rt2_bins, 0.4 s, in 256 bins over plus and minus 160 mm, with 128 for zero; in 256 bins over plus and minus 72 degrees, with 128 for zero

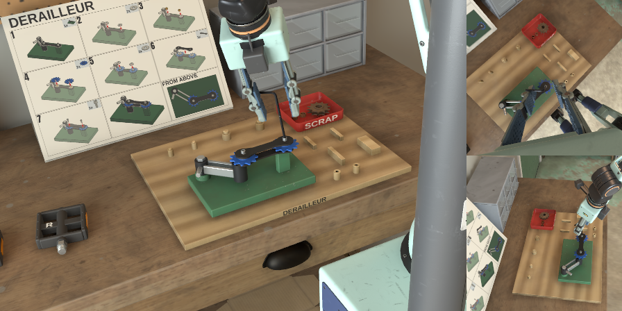R 440 48 1042, 21 -29 -93, -50 -85 15, 44. Base. Camera -425 452 1555, 79 -29 -53, -40 -91 -9

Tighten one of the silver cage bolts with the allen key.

0 134 128 139 140 148 178 174 128 128 128
